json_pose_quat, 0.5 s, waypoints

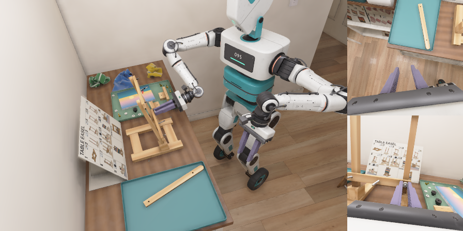R 583 -174 121, 92 -31 -23, -32 -95 0, 16. L 490 381 208, 26 -1 -97, -4 -100 0, 42. Base. Camera 1036 746 1042, -38 -62 -69, -81 59 -9
{"right": {"position": [0.583, -0.174, 0.121], "rotation": [0.100, 0.772, -0.130, 0.614], "gripper": 0.016}, "left": {"position": [0.490, 0.381, 0.208], "rotation": [0.001, 0.991, -0.021, 0.131], "gripper": 0.042}, "base": [0.000, 0.000, 0.000]}

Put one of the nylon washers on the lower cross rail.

{"right": {"position": [0.587, -0.176, 0.120], "rotation": [0.100, 0.772, -0.129, 0.614], "gripper": 0.012}, "left": {"position": [0.490, 0.380, 0.208]}}
